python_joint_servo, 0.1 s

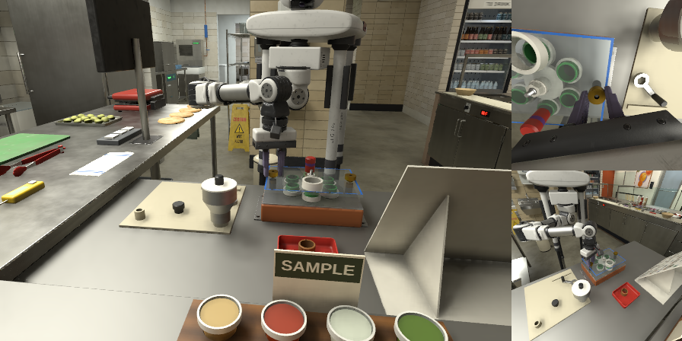R joints 47 92 -81 115 -85 98 -145, 674 78 105, 0 0 -100, 56 -83 0, 28. Torso joints 638. Base. Camera 1449 339 418, -87 -35 -36, -38 93 1
arm.servo_j([0.825, 1.602, -1.410, 2.011, -1.476, 1.702, -2.538])
arm.gripper.move(0.028)
torso.move(0.638)
base.move(0.000, 0.000, 0.000)

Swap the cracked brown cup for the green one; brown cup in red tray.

arm.servo_j([0.824, 1.605, -1.409, 2.011, -1.472, 1.702, -2.428])
arm.gripper.move(0.018)
torso.move(0.637)
